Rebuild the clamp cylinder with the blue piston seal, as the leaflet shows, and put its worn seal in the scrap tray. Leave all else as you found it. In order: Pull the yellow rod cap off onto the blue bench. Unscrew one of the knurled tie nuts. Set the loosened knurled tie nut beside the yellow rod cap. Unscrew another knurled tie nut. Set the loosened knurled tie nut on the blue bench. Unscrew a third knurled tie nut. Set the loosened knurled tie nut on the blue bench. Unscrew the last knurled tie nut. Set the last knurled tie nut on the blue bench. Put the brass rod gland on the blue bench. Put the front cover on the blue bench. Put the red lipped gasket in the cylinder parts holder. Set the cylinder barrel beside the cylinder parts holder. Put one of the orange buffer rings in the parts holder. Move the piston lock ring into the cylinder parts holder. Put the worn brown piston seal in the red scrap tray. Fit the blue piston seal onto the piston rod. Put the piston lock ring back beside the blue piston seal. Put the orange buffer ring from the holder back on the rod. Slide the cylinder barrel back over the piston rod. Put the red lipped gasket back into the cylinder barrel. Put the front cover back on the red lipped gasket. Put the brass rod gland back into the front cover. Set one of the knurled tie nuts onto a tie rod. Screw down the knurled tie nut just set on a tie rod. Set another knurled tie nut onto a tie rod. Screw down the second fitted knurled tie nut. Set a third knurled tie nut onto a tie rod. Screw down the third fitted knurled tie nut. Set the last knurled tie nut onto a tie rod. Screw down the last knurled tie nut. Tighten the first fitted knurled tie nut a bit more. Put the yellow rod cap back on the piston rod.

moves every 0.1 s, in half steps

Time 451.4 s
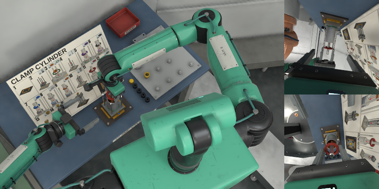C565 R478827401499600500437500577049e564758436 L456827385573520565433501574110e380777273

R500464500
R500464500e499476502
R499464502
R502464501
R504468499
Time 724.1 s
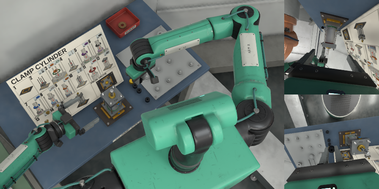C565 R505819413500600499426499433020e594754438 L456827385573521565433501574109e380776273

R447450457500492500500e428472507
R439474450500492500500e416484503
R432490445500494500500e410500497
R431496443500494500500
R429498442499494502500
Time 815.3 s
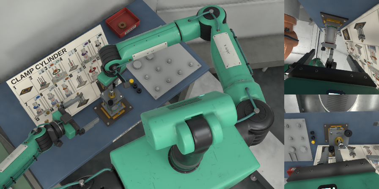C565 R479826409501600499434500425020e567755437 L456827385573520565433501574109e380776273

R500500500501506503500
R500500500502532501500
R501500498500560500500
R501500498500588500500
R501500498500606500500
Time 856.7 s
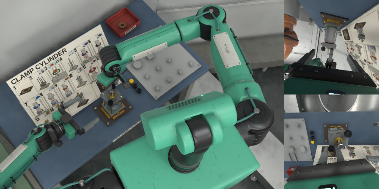C565 R479826409500600499434500425021e567755437 L456827385573520565433501574109e380776273

hold
R503498499500520500500
R503498499500550500496
R503498499500580500500
R503498499500600500500
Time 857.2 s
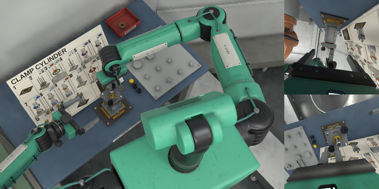C565 R479827409500600499413500451020e567756437 L456827385573520565433501574109e380776273

R503500499500610500500
R503500499500614500500
R501500498500616500500
R501500498500616500500
R501500498500612500500
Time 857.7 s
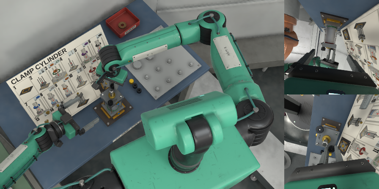C565 R479827409500600499413500549020e568761436 L456827385573521565433501574109e380776273

R501500498499608502500
R501500498499580502500e501510498
R503500499500536500500
hold
hold
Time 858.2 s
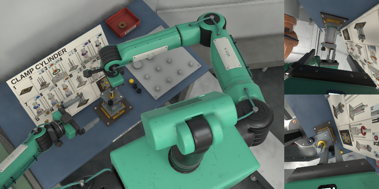C565 R479827410500600500453500588020e568763436 L456827385573520565433501574109e380776273

R501500498500500500514
R501500498500500500507
hold
hold
hold
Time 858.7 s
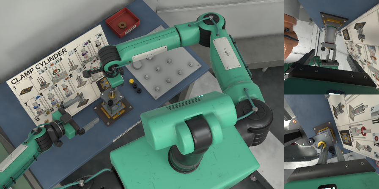C565 R479827409500600500453500588027e568763436 L456827385573520565433501574109e380776273

R504498499499480502500
R504498499499450502500
R503498499502422501500
R503496499502400501500
R503496499500388500500
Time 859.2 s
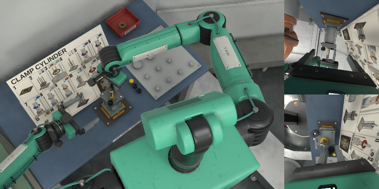C565 R479827409499600500415499553027e568761436 L456827385573520565433501574109e380776273

R504498501500386500500
R502498501500386500500
R503500499500386500500
R503498499500388500500
R503498497500392500500
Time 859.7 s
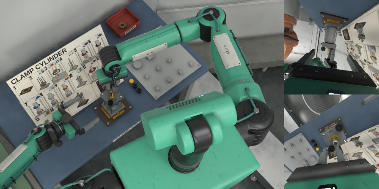C565 R479827409500600499412500453027e567756437 L456827385573520565433501574109e380776273

R503498499500420500500
R503498499500462500500
hold
R504498499500500500490
hold
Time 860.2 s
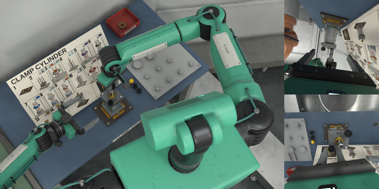C565 R479827409500600499434500425026e567755437 L456827385573520565433501574109e380776273

hold
hold
hold
R503498499500520500496
R501498498500550500500
R503498499500580500500
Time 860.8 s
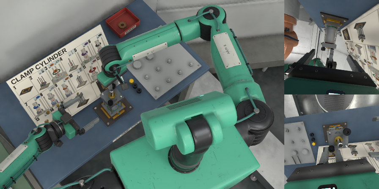C565 R479827409500600499422500437020e567756437 L456827385573520565433501574109e380776273

R503498497500600500500
R503498497499610502500
R505498497499614502500
R505498497500616500500
R503498497500616500500
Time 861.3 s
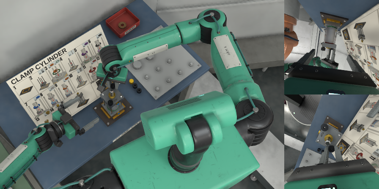C565 R479827409499600499405500530020e568760436 L456827385573520565433501574109e380776273

R503498497500612500500
R503498497500608500515
R504500499500580500507e501510498
R504500499500536500500
hold
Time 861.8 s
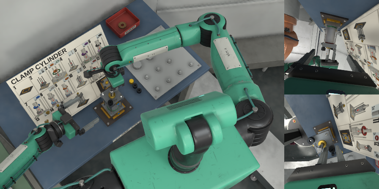C565 R479827409499600500452500588027e568763436 L456827385573520565433501574109e380776273

R503498499
hold
hold
R503498499500482500500
R503498499500452500500
R501498498499420502500
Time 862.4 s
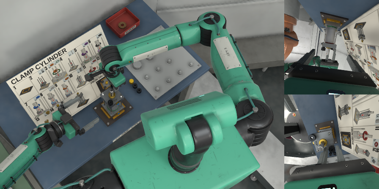C565 R479827409500600500433500575027e568763436 L456827385573520565433501574109e380776273

R501498498499398502500
R503498499500390500500
R503498499500386500500
R503496499500386500500
R502498501500386500500
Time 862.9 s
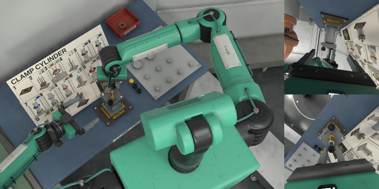C565 R479827409500600499402500483027e567758437 L456827385573520565433501574109e380776273

R502498501500388500500
R503498499500392500500
R503498497500420500500
R503498499499462502500
hold
